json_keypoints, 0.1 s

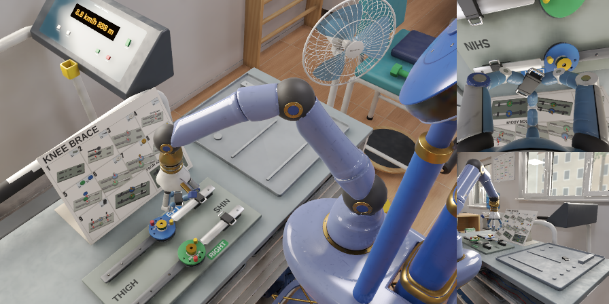R 488 267 109, 0 0 -100, 64 77 -1, 31, tips 0 -24 132, 20 11 132, -20 11 132. Base. Camera -133 784 1138, 44 -53 -72, -76 -65 1
{"arm": {"points": [487.9, 267.9, 228.9, 471.3, 248.0, 109.1, 503.8, 286.7, 108.8], "thumb": [0.0, -24.5, 132.4], "index": [20.0, 10.7, 131.6], "middle": [-20.0, 10.6, 131.9]}, "base": [0.0, 0.0, 0.000]}

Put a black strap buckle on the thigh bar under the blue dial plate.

{"arm": {"points": [485.9, 305.8, 228.2, 477.1, 290.8, 108.1, 495.5, 321.3, 108.3], "thumb": [0.0, -19.6, 129.6], "index": [18.6, 7.2, 130.3], "middle": [-18.0, 6.4, 130.4]}, "base": [0.0, 0.1, 0.000]}
